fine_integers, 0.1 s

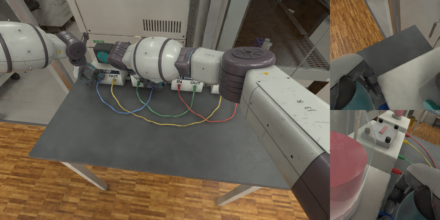R 747 139 35, 21 5 -98, -1 -100 -5, 0, tips 25 43 133, 27 70 135, 9 56 79. L 751 431 34, 17 -49 -85, -1 -87 50, 13, tips 24 -35 134, 26 -82 135, 8 -54 93. Base. Head 7 53. Camera 164 9 629, 60 7 -80, 12 -99 0
74669,13914,3508,-30729,188,-3195,0,2485,4326,13339,2748,6951,13532,884,5570,7852,75063,43131,3416,26087,509,2286,1284,2361,-3469,13362,2576,-8168,13499,820,-5417,9294,0,0,0,1224,9255

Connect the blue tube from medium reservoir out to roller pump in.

74869,13945,3510,-30724,127,-3194,0,2587,4811,13143,2825,6609,13341,885,5572,7842,75073,43131,3420,26088,510,2287,1276,2371,-3477,13363,2562,-8169,13489,830,-5387,9281,-4,-4,2,1232,9251
